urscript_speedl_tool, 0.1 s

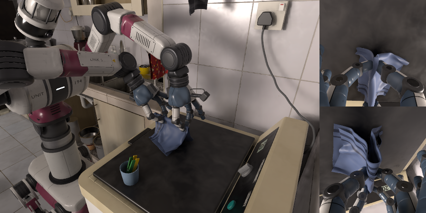R 0 375 644, 56 82 -13, 53 -23 82, 0, tips 0 -12 146, 23 77 146, 0 5 148, -23 77 145. L 73 373 582, 13 99 -6, -66 4 -75, 0, tips 0 12 145, 23 -82 144, 0 -5 146, -23 -78 145. Camera 459, -1 46 89, 100 3 0

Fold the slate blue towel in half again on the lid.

speedl(in_tool([-0.043, 0.080, -0.069, -0.26, -0.10, -0.07]), a=5) # right
rq_move(254) # right
set_thumb([0.000, 0.000, 0.000]) # right
set_index([0.000, 0.000, 0.000]) # right
set_middle([0.000, 0.000, 0.000]) # right
set_ring([0.000, 0.000, 0.000]) # right
speedl(in_tool([0.002, -0.063, -0.101, 0.11, 0.07, 0.01]), a=5) # left
rq_move(255) # left
set_thumb([0.000, 0.000, 0.000]) # left
set_index([0.000, 0.000, 0.000]) # left
set_middle([0.000, 0.000, 0.000]) # left
set_ring([0.000, 0.000, 0.000]) # left
